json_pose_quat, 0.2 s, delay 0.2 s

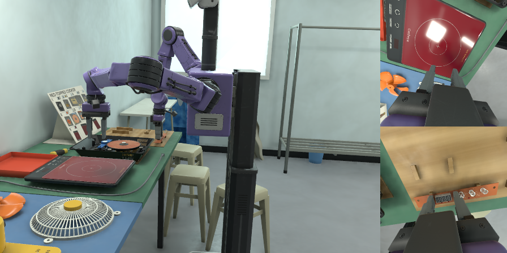R 290 -388 33, 0 -1 -100, -10 -100 1, 48. L 466 205 179, 0 1 -100, -100 -7 0, 41. Base. Camera 108 1468 510, 1 -98 -22, -100 -1 4
{"right": {"position": [0.290, -0.388, 0.033], "rotation": [0.003, 0.999, -0.049, -0.001], "gripper": 0.048}, "left": {"position": [0.466, 0.205, 0.179], "rotation": [0.001, -0.733, 0.681, 0.003], "gripper": 0.041}, "base": [0.000, 0.000, 0.000]}

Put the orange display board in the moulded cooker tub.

{"right": {"position": [0.290, -0.388, 0.028], "rotation": [0.003, 0.999, -0.049, 0.000]}, "left": {"position": [0.465, 0.205, 0.179]}}
